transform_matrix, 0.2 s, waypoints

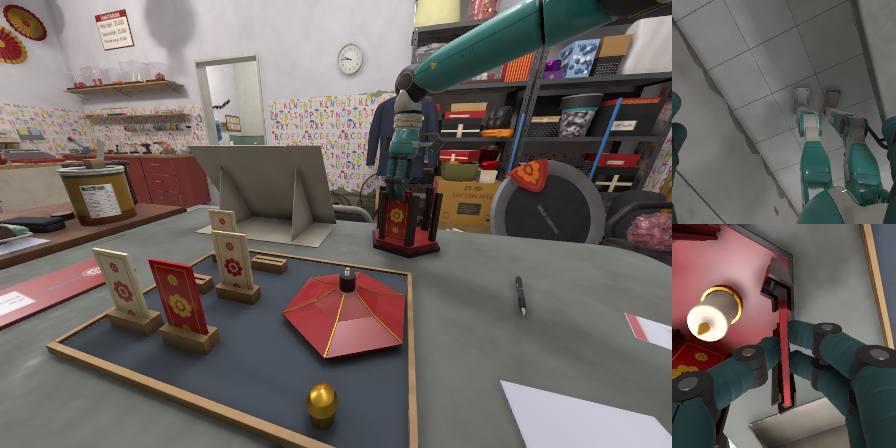R 433 -558 153, 0 5 -100, -13 99 4, 0, tips 0 -8 145, 12 8 146, -12 7 147. L 426 236 332, 0 0 -100, 0 -100 0, 126, tips 0 75 145, 12 -74 147, -12 -74 147. Base. Head -46 20. Camera 168 -67 272, 66 -67 -34, -72 -70 0
right matrix: -0.991 -0.130 0.005 0.433 -0.130 0.991 0.045 -0.558 -0.011 0.044 -0.999 0.153; gripper: 0.000; thumb: 0.000 -0.008 0.145; index: 0.012 0.008 0.146; middle: -0.012 0.007 0.147
left matrix: 1.000 0.000 0.000 0.426 0.000 -1.000 -0.002 0.236 0.000 0.002 -1.000 0.332; gripper: 0.126; thumb: 0.000 0.075 0.145; index: 0.012 -0.074 0.147; middle: -0.012 -0.074 0.147
base: 0.000 0.000 0.000
head: -0.799 0.347

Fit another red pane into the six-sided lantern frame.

right matrix: -0.992 -0.127 -0.007 0.433 -0.127 0.991 0.049 -0.558 0.001 0.050 -0.999 0.143; thumb: 0.000 -0.009 0.145
left matrix: 1.000 0.000 0.000 0.427 0.000 -1.000 0.000 0.236 0.000 0.000 -1.000 0.332
head: -0.794 0.360
